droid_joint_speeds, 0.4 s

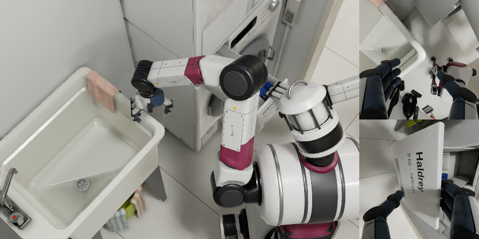R joints 116 32 68 128 -134 -53 69, 538 -2 815, 42 42 -80, 57 57 60, 65, tips 0 -43 145, 23 40 147, 0 40 147, -23 39 147. L joints 169 -11 -54 117 37 -58 20, 445 455 989, 0 0 -100, 0 -100 0, 77, tips 0 47 145, 23 -47 147, 0 -47 147, -23 -47 147. Torso joints 107. Camera -289 369 2438, 43 0 -90, -7 -100 -3

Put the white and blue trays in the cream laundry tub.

[0.27, 0.03, 0.09, 0.03, 0.39, 0.01, -0.13, 0.40, 0.000, 0.000, 0.000, 0.000, 0.003, 0.000, 0.000, 0.002, -0.001, 0.000, 0.004, 0.000, 0.00, 0.00, 0.00, 0.00, 0.00, 0.00, 0.00, 0.57, 0.000, -0.005, 0.000, 0.000, 0.034, 0.000, 0.000, 0.034, 0.000, 0.000, 0.034, 0.000, 0.000]
